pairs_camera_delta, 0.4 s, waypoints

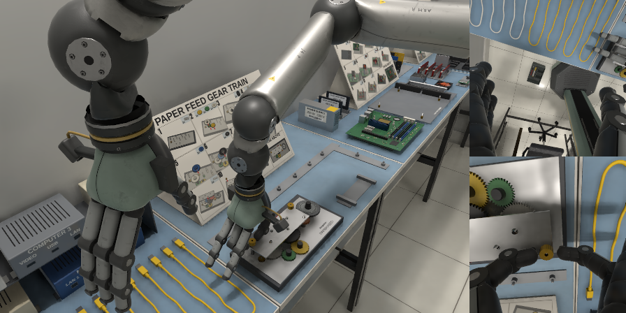R 37 191 743, 5 83 55, -70 42 -58, 21, tips 0 -20 129, 23 98 133, 0 18 131, -23 102 130. L -99 104 410, 5 83 55, 49 -50 71, 126, tips 0 76 145, 23 -74 147, 0 -74 147, -23 -74 147. Base. Camera 1426, -5 -83 -55

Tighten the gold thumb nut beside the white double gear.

R: position x=+1 y=+0 z=+0 rotation rx=-2.4 ry=-37.7 rz=-25.0 grip=+1 thumb thumb_x=+0 thumb_y=+0 thumb_z=+0 index index_x=+0 index_y=+4 index_z=-4 middle middle_x=+0 middle_y=-1 middle_z=+0 ring ring_x=+0 ring_y=+1 ring_z=-1 | L: position x=+0 y=+0 z=+0
